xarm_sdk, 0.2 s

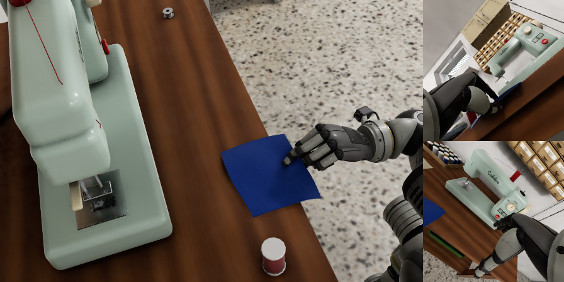R 448 -396 1103, 0 0 -100, 100 0 0, 81, tips 13 -10 103, 18 89 104, 3 90 105, -11 90 102, -24 88 86. L 465 -165 884, 90 4 -43, -43 -1 -90, 0, tips 13 -29 105, 14 -47 106, 5 -37 62, -8 -34 56, -18 -33 50. Camera 640 264 1520, -9 -63 -77, -95 28 -12
right.set_servo_cartesian([447.8, -395.9, 1103.5, 179.9, 0.0, 89.9])
right.set_gripper_position(850)
right.move_thumb(12.5, -10.3, 103.3)
right.move_index(17.8, 89.0, 104.3)
right.move_middle(3.3, 89.6, 105.3)
right.move_ring(-10.6, 89.9, 102.2)
right.move_little(-23.7, 87.8, 85.8)
left.set_servo_cartesian([465.1, -165.0, 883.6, -115.5, 0.3, -87.9])
left.set_gripper_position(0)
left.move_thumb(12.8, -29.3, 104.9)
left.move_index(13.6, -46.9, 106.2)
left.move_middle(5.3, -36.9, 62.4)
left.move_ring(-8.3, -33.8, 55.8)
left.move_little(-18.1, -32.8, 50.1)

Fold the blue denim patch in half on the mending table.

right.set_servo_cartesian([448.0, -395.9, 1103.3, 179.9, 0.0, 89.9])
left.set_servo_cartesian([465.0, -165.9, 885.9, -115.5, 0.3, -87.5])
left.move_thumb(12.8, -35.3, 104.4)
left.move_index(14.6, -40.0, 104.7)
left.move_middle(5.3, -36.7, 61.8)
left.move_ring(-8.3, -33.8, 55.9)
left.move_little(-17.7, -32.8, 49.4)
